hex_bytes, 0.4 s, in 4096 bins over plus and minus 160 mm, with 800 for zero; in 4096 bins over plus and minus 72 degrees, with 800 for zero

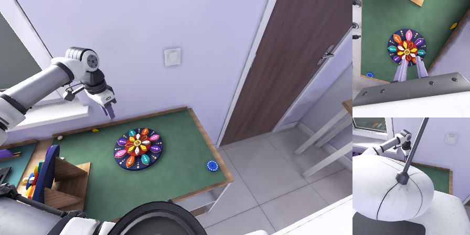R -276 392 413, 0 100 1, -80 -1 60, 24. Base. Camera 1438, 0 71 71, 100 0 0

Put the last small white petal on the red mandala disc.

7FD7FC7FE800800800C8D817B14801
